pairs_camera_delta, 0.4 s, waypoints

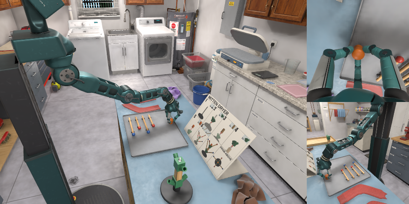R 127 129 1334, -1 85 52, -100 4 -8, 28, tips 0 -21 152, 20 11 152, -20 11 152. Base. Camera 834, 1 -85 -52

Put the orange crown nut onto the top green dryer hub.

position x=+1 y=-16 z=-9 grip=-14 thumb thumb_x=+0 thumb_y=+14 thumb_z=-6 index index_x=-18 index_y=-11 index_z=-9 middle middle_x=+18 middle_y=-10 middle_z=-9 | base forward=+0 left=+0 turn_left=+0.0
